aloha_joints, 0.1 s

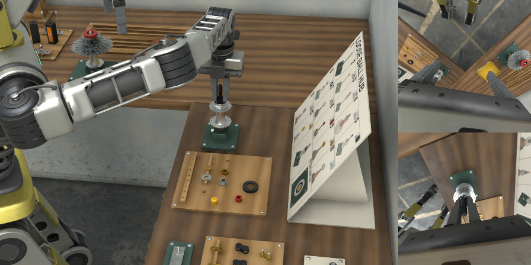R joints 101 4 -110 60 -71 80 -4, 533 -14 125, 0 0 -100, 83 -55 0, 15. L joints 131 39 -94 114 128 -97 76, 319 121 324, 0 0 -100, 0 100 0, 110. Torso joints 433. Base. Camera 1 -1300 1046, 28 75 -60, 93 -36 -3
[2.283, 0.680, -1.646, 1.991, 2.230, -1.686, 1.329, 1.00, 1.761, 0.078, -1.912, 1.048, -1.235, 1.395, -0.078, 0.14, 0.433, 0.000, 0.000, 0.000]

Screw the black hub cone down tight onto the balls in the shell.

[2.282, 0.680, -1.646, 1.990, 2.229, -1.686, 1.328, 1.00, 1.775, 0.071, -1.941, 1.042, -1.205, 1.379, 0.400, 0.09, 0.433, 0.000, 0.000, 0.000]
